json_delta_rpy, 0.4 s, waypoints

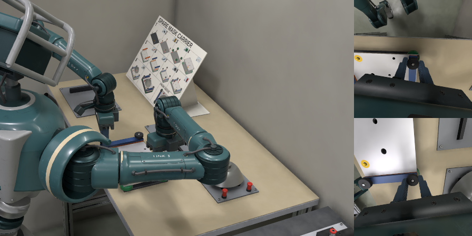R 427 -163 60, -1 0 -100, 96 -27 -1, 28. L 393 74 58, 1 0 -100, 56 83 1, 29. Base. Camera -584 -1004 1002, 68 54 -50, 65 -76 6

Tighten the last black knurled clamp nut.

{"right": {"position": {"x": 3.9, "y": 2.2, "z": -1.0}, "rotation": {"roll": 0.3, "pitch": -0.3, "yaw": -44.1}, "grip": 0.00}, "left": {"position": {"x": 0.1, "y": 0.0, "z": -1.0}, "rotation": {"roll": -0.1, "pitch": 0.7, "yaw": -53.0}, "grip": 0.00}, "base": {"forward": 0.2, "left": 0.1, "turn_left": 0.0}}
